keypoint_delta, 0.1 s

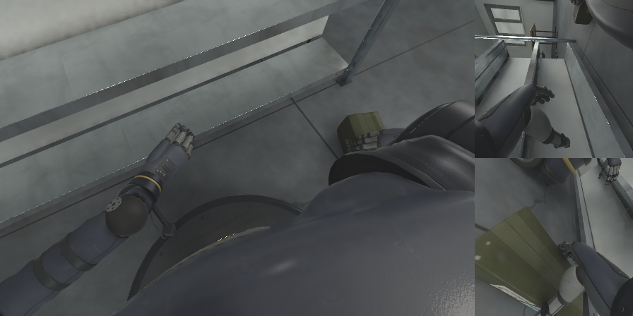R 479 740 363, -5 94 34, -99 0 -13, 96, tips 15 -28 114, 21 113 120, 4 109 123, -12 109 121, -28 104 102. L -169 544 270, -30 62 73, -81 23 -53, 88, tips 15 4 125, 21 -98 125, 4 -98 125, -12 -99 122, -28 -98 106. Head -28 66. Camera 842, 0 91 41, 100 0 0

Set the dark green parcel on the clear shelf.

R501501500500499500500500500t501532511i499477505m500488501r500492502l500501500 L500500500496501498504499502t500500500i500500500m500500500r500499500l500499499
